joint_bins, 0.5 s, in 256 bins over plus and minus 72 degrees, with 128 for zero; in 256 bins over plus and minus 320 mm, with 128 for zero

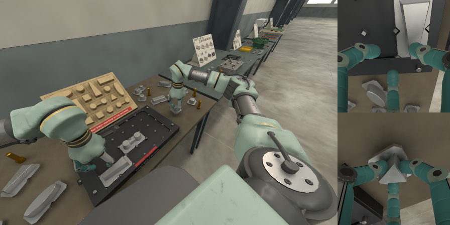R joints 80 56 -78 87 -134 115 -49, 527 -390 20, 0 0 -100, -75 -66 0, 19, tips 0 -17 146, 14 8 146, -16 9 147. L joints 95 24 -89 123 -122 111 -78, 381 63 73, 2 2 -100, -77 -64 -3, 44, tips 0 32 146, 24 -16 146, -24 -16 146. Torso joints 323. Base. Camera 96 -48 493, 61 -40 -69, -55 -84 0

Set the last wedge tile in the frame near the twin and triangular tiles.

128 118 140 151 118 150 206 40 128 132 125 124 125 123 133 126 123 123 144 134 122 121 137 168 84 128 128 128 128 128 128 128 128 128 128 128 128 128
